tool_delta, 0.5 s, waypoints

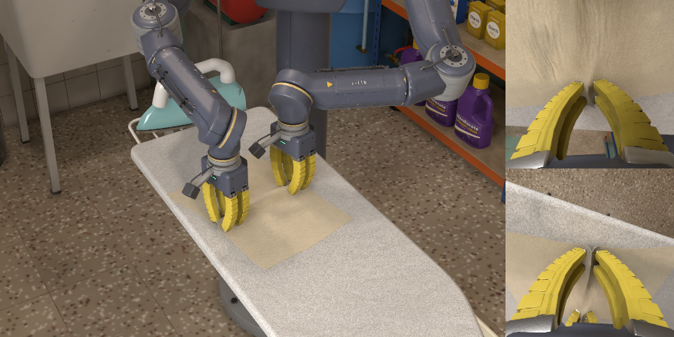R -78 1130 1360, 0 100 0, -64 0 77, 13. L 64 1130 1480, 0 100 0, -64 0 76, 13. Camera 2015, -1 59 81, 100 2 0

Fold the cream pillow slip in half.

R500500494500500500536 L499500495500500500536
